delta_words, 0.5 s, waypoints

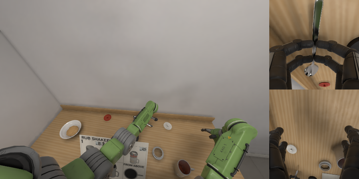R 484 645 222, 10 99 14, -10 15 -98, 126, tips 18 -74 147, 18 74 147, -18 74 147, -18 -74 147. L 84 790 444, -16 98 7, -41 0 -91, 3, tips 18 10 130, 18 -8 130, -18 -9 130, -18 8 131. Base. Head 6 41. Camera 843, 0 66 75, 100 0 0

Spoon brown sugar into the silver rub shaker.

R near 1 tipaway 0 L up 6 tipaway 0 close 3t500496497i500504498m500503498r500495498 B500500500
